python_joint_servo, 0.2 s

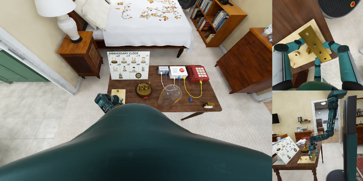R joints -41 10 83 -40 -101 -82, 382 170 53, 0 0 -100, -47 88 0, 64, tips 0 -49 152, 23 13 153, -39 22 152. Torso joints 782. Base. Head -3 62. Camera 94 -3 877, 46 -2 -89, -5 -100 0
arm.servo_j([-0.716, 0.170, 1.450, -0.693, -1.756, -1.428])
arm.gripper.move(0.064)
arm.move_thumb(0.000, -0.049, 0.152)
arm.move_index(0.023, 0.013, 0.153)
arm.move_middle(-0.039, 0.022, 0.152)
torso.move(0.782)
base.move(0.000, 0.000, 0.000)
head.move(-0.052, 1.089)

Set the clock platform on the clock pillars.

arm.servo_j([-0.712, 0.165, 1.471, -0.688, -1.763, -1.437])
arm.gripper.move(0.049)
arm.move_thumb(0.000, -0.044, 0.152)
arm.move_index(0.009, 0.005, 0.147)
arm.move_middle(-0.030, 0.017, 0.151)
